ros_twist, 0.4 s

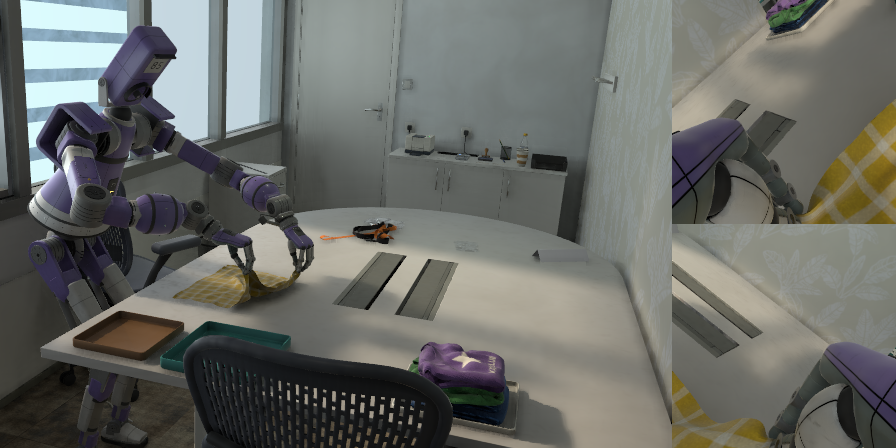R 603 -147 127, 31 5 -95, 94 14 31, 0, tips 13 40 124, 18 51 126, 3 47 125, -12 47 122. L 675 115 60, 7 -2 -100, -91 41 -7, 0, tips 15 -39 126, 22 -50 126, 3 -49 126, -12 -47 122. Base. Camera 1374 -1895 782, -27 93 -26, 95 29 6

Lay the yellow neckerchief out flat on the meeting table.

right_twist: {linear: {x: 0.009, y: 0.000, z: 0.013}, angular: {x: 0.00, y: 0.00, z: 0.00}}
right_gripper: {position: 0.000}
right_thumb: {thumb_x: -0.002, thumb_y: -0.014, thumb_z: 0.008}
right_index: {index_x: 0.001, index_y: 0.007, index_z: 0.002}
right_middle: {middle_x: 0.001, middle_y: 0.003, middle_z: 0.002}
right_ring: {ring_x: 0.000, ring_y: 0.000, ring_z: 0.000}
left_twist: {linear: {x: -0.041, y: 0.065, z: 0.068}, angular: {x: -0.07, y: -0.18, z: 0.25}}
left_gripper: {position: 0.000}
left_thumb: {thumb_x: 0.000, thumb_y: 0.000, thumb_z: 0.000}
left_index: {index_x: 0.000, index_y: 0.000, index_z: 0.000}
left_middle: {middle_x: 0.000, middle_y: 0.000, middle_z: 0.000}
left_ring: {ring_x: 0.000, ring_y: 0.000, ring_z: 0.000}
cmd_vel: {linear: {x: 0.000, y: 0.000}, angular: {z: 0.000}}
